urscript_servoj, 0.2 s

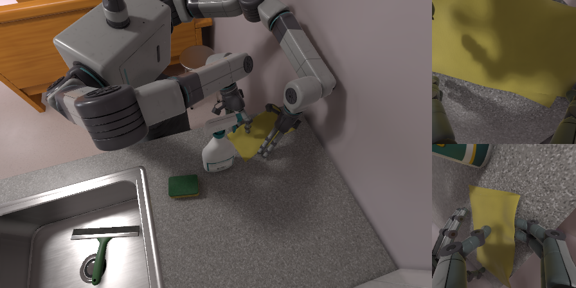R joints 135 14 -113 103 -92 77 106, 543 -6 937, 47 -17 -87, -81 30 -50, 40, tips 0 -30 146, 12 26 146, -12 26 146. L joints 121 13 -118 59 -59 77 115, 677 30 911, -2 -6 -100, 24 97 -6, 126, tips 0 102 125, 12 -102 129, -12 -102 129. Torso joints 163. Camera 663 -423 1602, -23 41 -88, 88 47 -1
servoj([2.3571, 0.2392, -1.9758, 1.7890, -1.6139, 1.3483, 1.8532]) # right
rq_move(175) # right
set_thumb([0.000, -0.030, 0.146]) # right
set_index([0.012, 0.026, 0.146]) # right
set_middle([-0.012, 0.026, 0.146]) # right
servoj([2.1104, 0.2225, -2.0679, 1.0338, -1.0371, 1.3499, 2.0041]) # left
rq_move(0) # left
set_thumb([0.000, 0.102, 0.125]) # left
set_index([0.012, -0.102, 0.129]) # left
set_middle([-0.012, -0.102, 0.129]) # left
set_torso([0.163])

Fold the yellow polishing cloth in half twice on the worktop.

servoj([2.3573, 0.2384, -1.9756, 1.7892, -1.6129, 1.3487, 1.8531]) # right
rq_move(162) # right
set_thumb([0.000, -0.031, 0.146]) # right
set_index([0.012, 0.033, 0.147]) # right
set_middle([-0.012, 0.033, 0.147]) # right
servoj([2.1063, 0.2275, -2.0649, 1.0357, -1.0330, 1.3461, 2.0005]) # left
set_thumb([0.000, 0.101, 0.126]) # left
